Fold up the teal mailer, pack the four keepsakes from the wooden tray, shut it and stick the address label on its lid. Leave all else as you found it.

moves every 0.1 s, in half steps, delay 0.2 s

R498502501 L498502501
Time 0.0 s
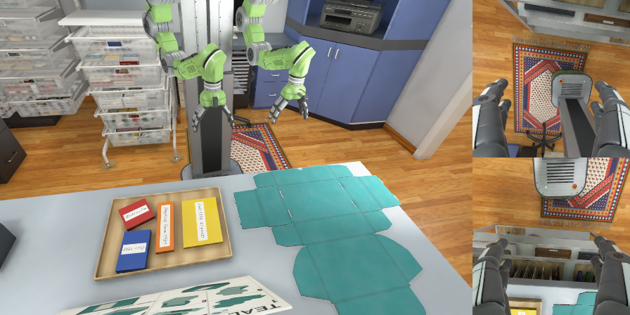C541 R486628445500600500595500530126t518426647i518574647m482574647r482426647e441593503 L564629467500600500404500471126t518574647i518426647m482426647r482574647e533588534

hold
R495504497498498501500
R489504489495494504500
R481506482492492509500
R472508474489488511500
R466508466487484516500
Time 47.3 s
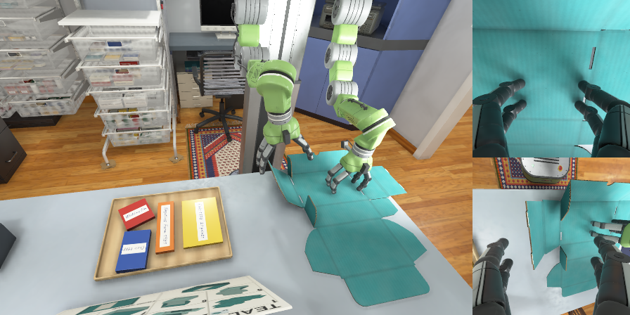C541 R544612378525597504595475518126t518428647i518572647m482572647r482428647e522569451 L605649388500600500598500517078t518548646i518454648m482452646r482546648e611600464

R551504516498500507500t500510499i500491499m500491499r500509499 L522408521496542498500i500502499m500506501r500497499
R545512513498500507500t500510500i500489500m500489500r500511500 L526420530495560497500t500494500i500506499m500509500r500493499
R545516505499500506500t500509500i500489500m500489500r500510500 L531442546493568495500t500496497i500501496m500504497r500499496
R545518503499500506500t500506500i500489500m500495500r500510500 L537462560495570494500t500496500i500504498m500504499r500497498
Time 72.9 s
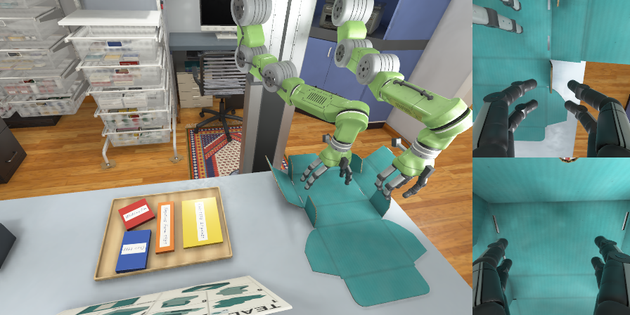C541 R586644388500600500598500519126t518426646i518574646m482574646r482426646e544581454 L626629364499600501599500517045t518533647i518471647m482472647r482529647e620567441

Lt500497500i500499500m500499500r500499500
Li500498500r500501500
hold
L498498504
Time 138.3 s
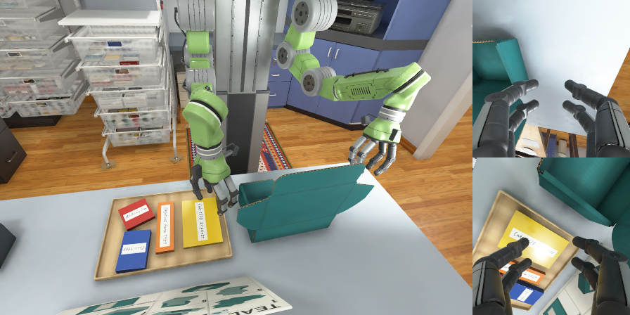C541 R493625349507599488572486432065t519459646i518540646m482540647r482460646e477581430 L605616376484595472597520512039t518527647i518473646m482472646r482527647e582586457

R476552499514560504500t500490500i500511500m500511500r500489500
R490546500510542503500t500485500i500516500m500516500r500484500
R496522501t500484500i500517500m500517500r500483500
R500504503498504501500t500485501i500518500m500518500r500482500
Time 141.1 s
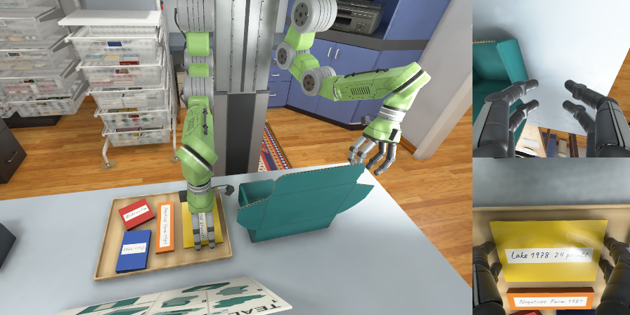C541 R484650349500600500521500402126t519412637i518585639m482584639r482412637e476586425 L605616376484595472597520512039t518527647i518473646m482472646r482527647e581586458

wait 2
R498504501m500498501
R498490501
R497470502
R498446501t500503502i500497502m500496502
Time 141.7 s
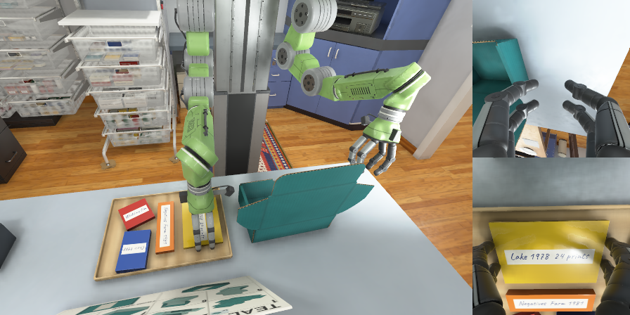C541 R484650349500600500521500402126t519412637i518584639m482584640r482412637e476586425 L605616376484595472597520512039t518527647i518473646m482472646r482527647e582586457

R502430503499496498500t500504502i500496502m500495502r500504502
R511418504500482500500t500504503i500494503m500494503r500505503
R497524502500502500500t500500502i500501501m500501501r500498501
Rt500500501r500497500
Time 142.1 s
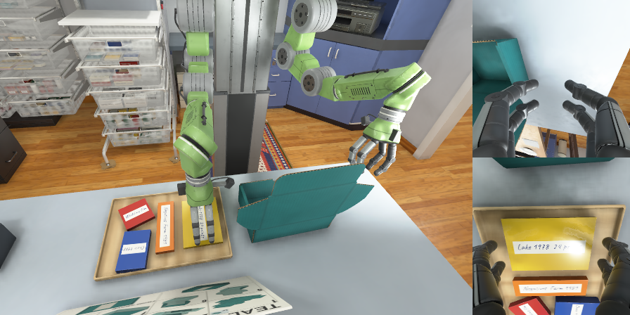C541 R483642348500600500521500402126t519415638i518582640m482582641r482418640e476582426 L605616375484595472597520512039t518527647i518473646m482472646r482527647e582586458

Rt500503503i500501501m500501501r500499501
Rt500503502i500498501m500498501r500503502
Rt500513505i500482506m500482506r500518507
Rt500512504i500481506m500481506r500519506
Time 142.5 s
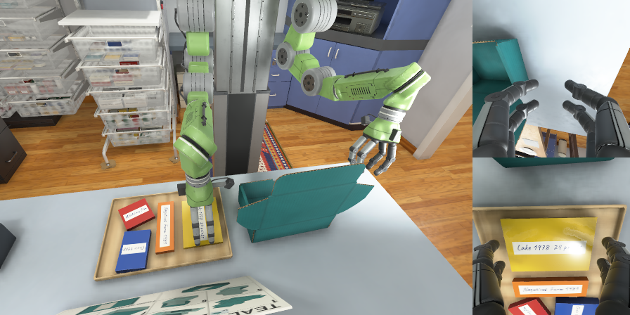C541 R483643348500600499521499402126t519417641i518582642m482581642r482417641e476583426 L605616376484595472597520512039t518527647i518473646m482472646r482527647e582586457

R498506507t500503501i500494502m500494502r500507502
R495512507t500494498i500508498m500508498r500493498
R494514505t500485493i500520492m500521491r500481492
R495514504t500483490i500521489m500522488r500478489
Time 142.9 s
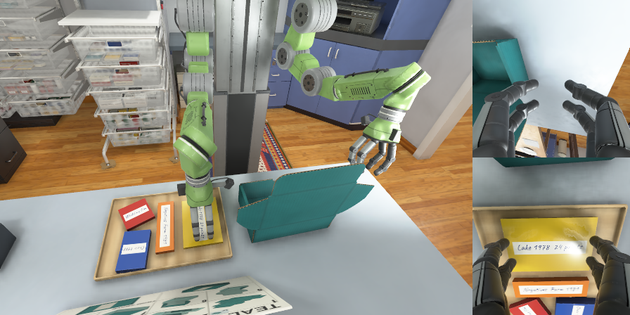C541 R483643349500600499521499402122t519429646i518566647m482565648r482433647e476583426 L605616376484595472597520512039t518527647i518473646m482472646r482527647e581586458

R497518502501500502500t500482488i500520488m500521488r500479488
R498522504m500513491
R500522503m500507495
R500522503t500499499r500498498
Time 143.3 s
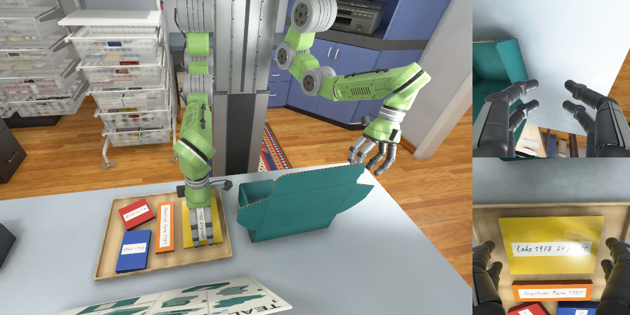C541 R482646349500600500521500402126t519409636i518589637m482589637r482410637e476585426 L605616376484595472597520512039t518527647i518473646m482472646r482527647e582586458

R498524501t500501500
R498520501
R498512501
hold
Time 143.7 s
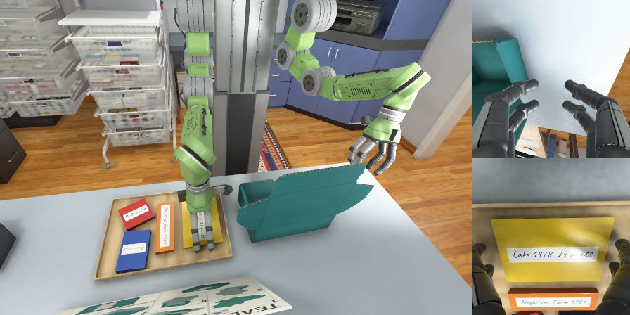C541 R482651349500600500521500402126t519403631i518596633m482595633r482404633e476586426 L605616376484595472597520512039t518527647i518473646m482472646r482527647e581586458

hold
Rt500505504i500495502m500495503r500504502
Rt500511508i500490506m500489507r500510506
Rt500512509i500488508m500488508r500512508
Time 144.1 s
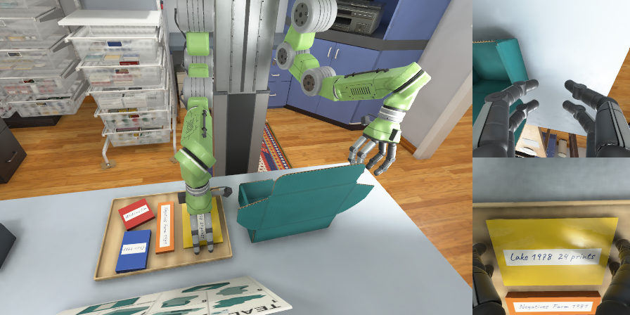C541 R482652349500600500521500402126t519404632i518596633m482595633r482404633e476587426 L605616376484595472597520512039t518527647i518473646m482472646r482527647e581586458

Rt500512509i500488509m500489508r500511508
Rt500512507i500488508m500487508r500513508
R500510503t500506502i500491504m500490504r500510504
Rt500513505i500478508m500478508r500522508
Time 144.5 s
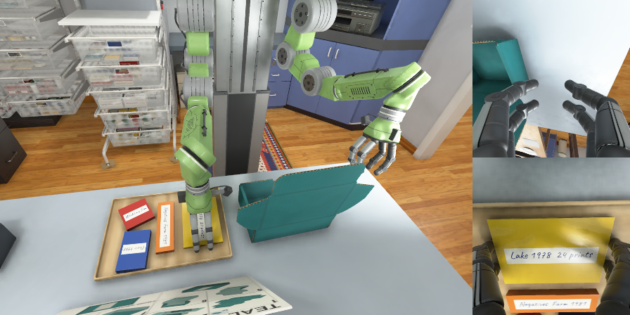C541 R482651349500600500521500402126t519413639i518588638m482588639r482412639e476587426 L605616376484595472597520512039t518527647i518473646m482472646r482527647e582586458

Rt500522507i500464510m500464510r500535510
R498510504500500500500t500523508i500464511m500464511r500537511
hold
R498512504i500466510
R498508504
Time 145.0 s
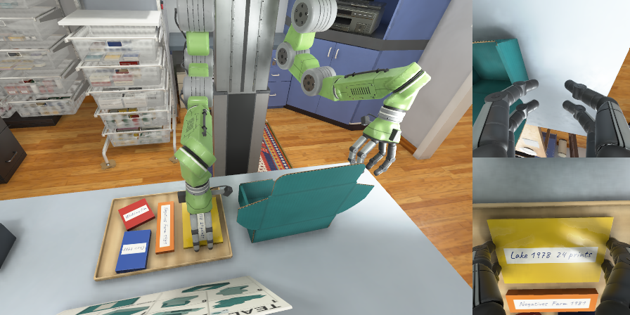C541 R482651349500600499521499402126t519414639i518585639m482585639r482414639e476587426 L605616376484595472597520512039t518527647i518473646m482472646r482527647e582586457

R499502506
R499494506
R498486504
R500472503
R501458504
R502444503
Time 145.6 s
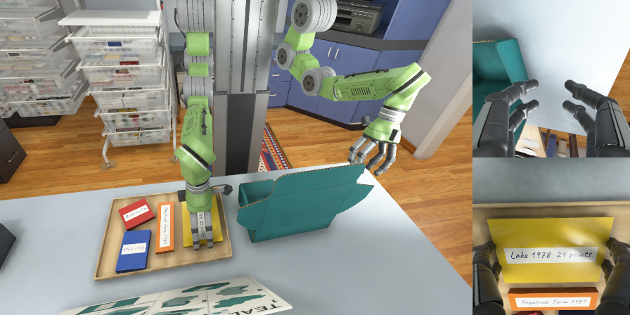C541 R482650349500600500521500402126t519415639i518585639m482585639r482414639e476586427 L605616375484595472597520512039t518527647i518473646m482472646r482527647e582586457

R504428502500496500500
R510424500500484500500
R518434501500466500500
R531452504503454500500
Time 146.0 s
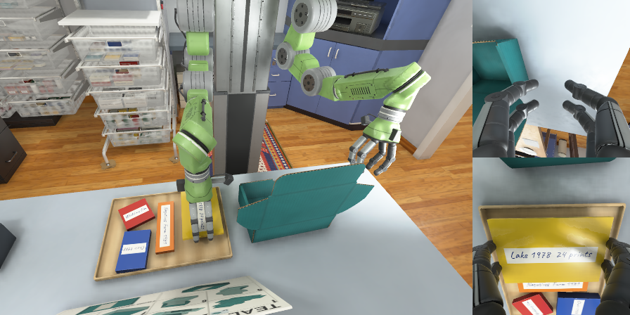C541 R483638350500600499521499402126t519415639i518585639m482585639r482414639e476581427 L605616376484595472597520512039t518527647i518473646m482472646r482527647e582586458

R543470507503450500500
R553484509500448500500
R557496511500448500500
R557500511500448500500
